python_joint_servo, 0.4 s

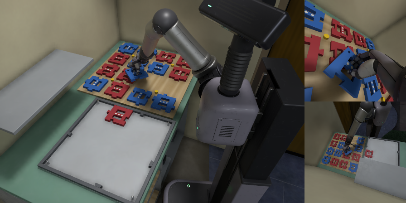R joints 139 6 -41 115 -44 8 77, 410 -458 883, 4 3 -100, 50 -86 0, 12, tips 12 26 105, 20 51 105, 5 50 105, -8 36 47. Torso joints 713. Base. Camera 236 582 1655, 6 -72 -69, -100 -9 0
arm.servo_j([2.425, 0.102, -0.710, 2.005, -0.768, 0.134, 1.341])
arm.gripper.move(0.012)
arm.move_thumb(0.012, 0.026, 0.105)
arm.move_index(0.020, 0.051, 0.105)
arm.move_middle(0.005, 0.050, 0.105)
arm.move_ring(-0.008, 0.036, 0.047)
torso.move(0.713)
base.move(0.000, 0.000, 0.000)

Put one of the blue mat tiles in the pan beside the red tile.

arm.servo_j([2.290, -0.057, -0.514, 1.732, -0.496, -0.331, 1.591])
arm.gripper.move(0.000)
arm.move_thumb(0.013, 0.035, 0.102)
arm.move_index(0.019, 0.046, 0.104)
arm.move_middle(0.006, 0.046, 0.103)
